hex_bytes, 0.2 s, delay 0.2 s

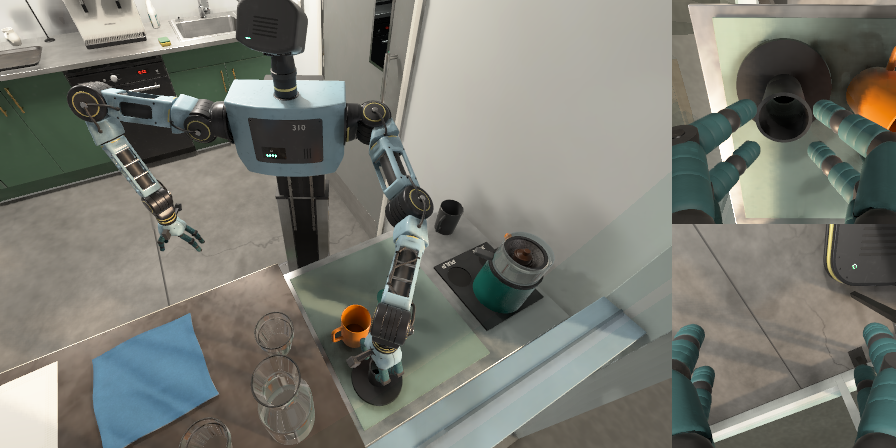R -547 941 729, 0 100 0, 100 0 -1, 112, tips 19 -66 131, 19 66 131, -19 66 131, -19 -66 131. L 115 826 278, 1 100 0, -45 0 89, 40, tips 19 29 131, 19 -28 131, -19 -27 131, -19 28 131. Base. Camera 965, 1 75 66, 100 -1 0

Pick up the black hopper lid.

8008008008008008000008008008008008008008008008008008008007E47FD9008008008005AB800800800800800800800800800800800800800800800
